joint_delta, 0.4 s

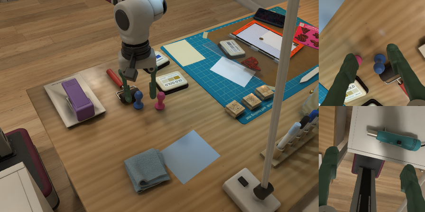R joints 89 -9 32 -164 113 -146, 510 89 1043, 0 0 -100, 0 -100 0, 100. L joints 9 66 75 -114 81 -37, 404 492 866, 18 2 -98, -42 -90 -9, 49. Torso joints 747. Camera 800 224 1357, -51 43 -75, 57 82 9

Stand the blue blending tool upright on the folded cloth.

R502501495500497499500 L355581536622386721500
